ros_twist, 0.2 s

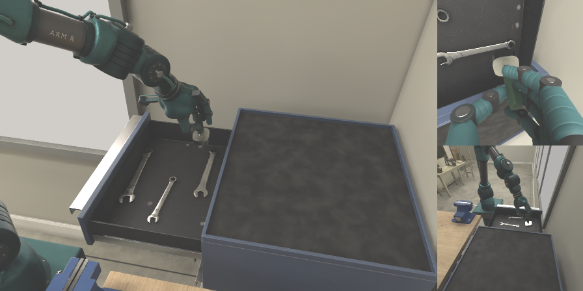R 447 -342 185, 44 -30 -84, 89 4 45, 10, tips 0 -14 143, 35 -2 142, 12 14 148, -12 14 148, -35 -2 142. Camera -331 -555 746, 77 15 -63, 20 -98 1

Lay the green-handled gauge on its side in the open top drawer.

twist: {linear: {x: 0.071, y: 0.100, z: -0.181}, angular: {x: 0.03, y: -0.17, z: -0.12}}
gripper: {position: 0.000}
thumb: {thumb_x: 0.000, thumb_y: 0.000, thumb_z: 0.000}
index: {index_x: 0.000, index_y: 0.000, index_z: 0.000}
middle: {middle_x: 0.000, middle_y: 0.000, middle_z: 0.000}
ring: {ring_x: 0.000, ring_y: 0.000, ring_z: 0.000}
little: {little_x: 0.000, little_y: 0.000, little_z: 0.000}
